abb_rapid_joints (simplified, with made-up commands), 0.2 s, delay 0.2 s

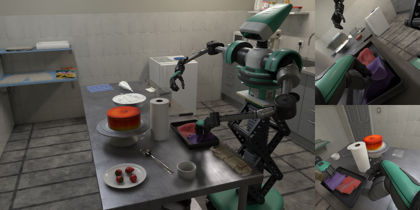R joints 29 94 -42 113 139 -35 -5, 423 -261 1076, -12 71 -69, 99 17 0, 26, tips 15 26 124, 21 67 125, 4 67 125, -12 68 122, -28 70 109. L joints 52 48 -71 86 118 -57 -82, 432 104 893, -2 -26 -97, 9 96 -26, 0, tips 13 -39 125, 23 -50 126, 4 -50 126, -13 -47 122, -28 -49 110. Torso joints 351. Base. Camera 1147 1364 1594, -31 -89 -34, -94 33 -1
T_ROB_R: MoveAbsJ [29.0,94.0,-41.6,113.1,139.1,-34.8,-5.2], v10, fine, tool0;
T_ROB_R: g_MoveTo 26.1;
T_ROB_R: Set_thumb [15.2,26.2,124.3];
T_ROB_R: Set_index [21.0,67.2,125.4];
T_ROB_R: Set_middle [4.0,67.3,125.1];
T_ROB_R: Set_ring [-12.3,67.7,121.8];
T_ROB_R: Set_little [-28.1,69.9,109.1];
T_ROB_L: MoveAbsJ [51.8,48.3,-71.0,86.4,118.2,-57.0,-81.5], v10, fine, tool0;
T_ROB_L: g_MoveTo 0.0;
T_ROB_L: Set_thumb [13.3,-39.5,124.9];
T_ROB_L: Set_index [22.7,-49.8,125.6];
T_ROB_L: Set_middle [4.4,-50.3,125.6];
T_ROB_L: Set_ring [-12.8,-47.2,122.0];
T_ROB_L: Set_little [-27.6,-49.4,109.6];
Set_torso [350.6];
Set_base [0.0,0.0,0.0];

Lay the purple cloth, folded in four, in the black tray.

T_ROB_R: g_MoveTo 25.9;
T_ROB_R: Set_thumb [15.2,25.9,124.9];
T_ROB_R: Set_index [21.0,67.1,125.3];
T_ROB_R: Set_middle [4.6,67.8,124.7];
T_ROB_R: Set_little [-28.3,70.4,109.4];
T_ROB_L: MoveAbsJ [49.9,47.8,-69.9,84.6,120.4,-56.9,-84.3], v40, fine, tool0;
T_ROB_L: g_MoveTo 0.5;
T_ROB_L: Set_thumb [17.8,-62.4,115.7];
T_ROB_L: Set_index [19.6,-36.2,119.6];
T_ROB_L: Set_middle [4.8,-43.3,122.1];
T_ROB_L: Set_ring [-12.8,-47.1,122.0];
T_ROB_L: Set_little [-27.5,-49.8,109.5];
